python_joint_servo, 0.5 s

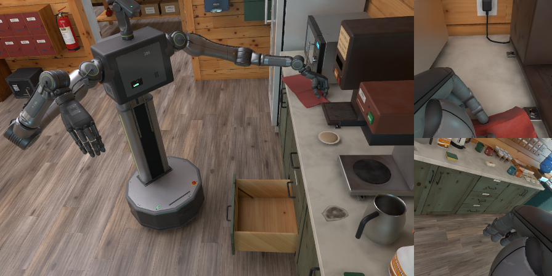R joints 46 72 117 74 -106 38, 568 -451 1267, 0 0 -100, 100 0 0, 114, tips 18 -13 147, 25 124 148, 5 125 149, -15 125 145, -33 123 122. L joints 28 59 41 56 -42 38, 692 850 917, 45 -25 -86, -47 -88 1, 7, tips 19 -38 147, 18 -75 148, 8 -52 82, -12 -49 73, -25 -48 66. Torso joints 775. Camera 1554 -623 1947, -64 44 -63, 63 77 -10
right.servo_j([0.802, 1.249, 2.042, 1.284, -1.858, 0.670])
right.gripper.move(0.114)
right.move_thumb(0.018, -0.013, 0.147)
right.move_index(0.025, 0.124, 0.148)
right.move_middle(0.005, 0.125, 0.149)
right.move_ring(-0.015, 0.125, 0.145)
right.move_little(-0.033, 0.123, 0.122)
left.servo_j([0.497, 1.026, 0.715, 0.985, -0.732, 0.665])
left.gripper.move(0.007)
left.move_thumb(0.019, -0.038, 0.147)
left.move_index(0.018, -0.075, 0.148)
left.move_middle(0.008, -0.052, 0.082)
left.move_ring(-0.012, -0.049, 0.073)
left.move_little(-0.025, -0.048, 0.066)
torso.move(0.775)

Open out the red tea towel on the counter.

left.servo_j([0.458, 1.030, 0.783, 0.963, -0.743, 0.724])
left.gripper.move(0.009)
left.move_thumb(0.018, -0.037, 0.148)
left.move_index(0.018, -0.075, 0.149)
left.move_middle(0.007, -0.052, 0.086)
left.move_ring(-0.012, -0.048, 0.076)
left.move_little(-0.025, -0.047, 0.069)
